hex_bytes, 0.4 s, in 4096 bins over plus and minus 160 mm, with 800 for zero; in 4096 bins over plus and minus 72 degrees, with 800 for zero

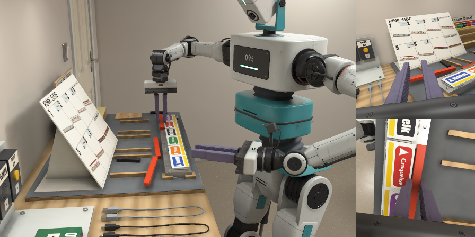R -76 480 1622, 0 100 0, -100 0 -8, 16. L 50 401 1045, -94 0 33, 33 0 94, 24. Base. Camera 531, 0 28 96, 100 1 0

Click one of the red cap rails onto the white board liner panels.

7FC7F780D800800800C18800800800800800800D01800800800
